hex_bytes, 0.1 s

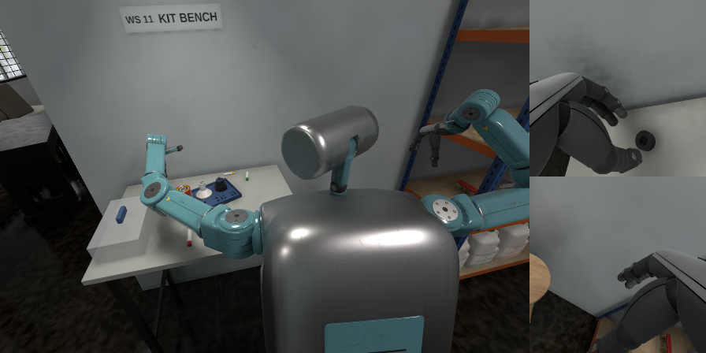R 527 392 722, 0 100 0, -6 0 100, 96, tips 15 -12 123, 21 106 124, 4 106 125. L -493 553 912, 1 100 0, 73 -1 -69, 43, tips 15 -18 124, 24 -76 125, 6 -76 126. Base. Camera 616, -2 53 85, 100 4 0

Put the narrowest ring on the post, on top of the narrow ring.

8008008008008008000008008008008008008008008008008057F685B8008008008BB800800800800800800800800800800800800
